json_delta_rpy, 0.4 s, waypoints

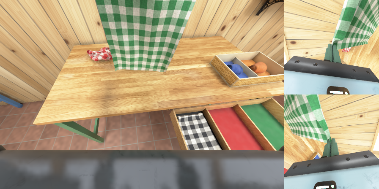R 607 -163 1298, 86 0 -50, 50 0 86, 2. L 610 131 1296, 86 -1 -50, -50 0 -86, 2. Base. Head 0 55. Camera 204 0 1248, 57 0 -82, 0 -100 0

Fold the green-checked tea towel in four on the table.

{"right": {"position": {"x": -0.8, "y": -0.5, "z": 0.4}, "rotation": {"roll": 0.0, "pitch": -0.1, "yaw": 0.1}, "grip": 0.00}, "left": {"position": {"x": -0.8, "y": -0.3, "z": 0.2}, "rotation": {"roll": 0.0, "pitch": -0.1, "yaw": 0.0}, "grip": 0.00}, "base": {"forward": -117.8, "left": -10.2, "turn_left": 3.7}}
